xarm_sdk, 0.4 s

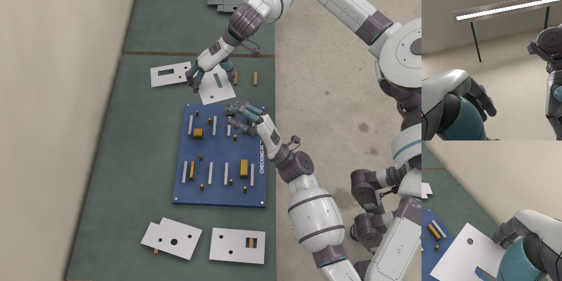R 771 -62 1119, 1 -5 -100, 94 33 -1, 106, tips 21 -4 154, 30 122 155, 6 122 154. L 700 129 1180, 93 -38 0, -1 -2 -100, 42, tips 22 -27 153, 30 -89 154, 6 -90 154. Base. Camera 652 1089 2342, 7 -60 -80, -100 -7 -4
right.set_servo_cartesian([770.9, -61.6, 1119.3, -179.4, 2.9, 109.6])
right.set_gripper_position(754)
right.move_thumb(21.1, -4.2, 153.6)
right.move_index(29.8, 121.7, 155.3)
right.move_middle(6.0, 122.1, 154.5)
left.set_servo_cartesian([699.6, 129.2, 1180.0, -90.1, -1.4, -112.2])
left.set_gripper_position(299)
left.move_thumb(21.7, -27.1, 153.3)
left.move_index(29.7, -89.0, 154.1)
left.move_middle(6.0, -89.7, 154.2)
base.move(0.0, 0.0, 0.0)

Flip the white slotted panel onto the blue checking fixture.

right.set_servo_cartesian([798.8, 25.4, 1162.5, -179.8, 0.9, 136.9])
right.set_gripper_position(647)
right.move_thumb(21.2, 8.4, 155.2)
right.move_index(29.3, 113.0, 156.6)
right.move_middle(6.0, 117.9, 154.6)
left.set_servo_cartesian([699.2, 121.9, 1178.0, -90.3, -1.2, -114.0])
left.set_gripper_position(300)
left.move_thumb(21.7, -26.2, 153.2)
left.move_middle(5.5, -89.9, 154.2)
base.move(0.0, 0.1, 0.0)
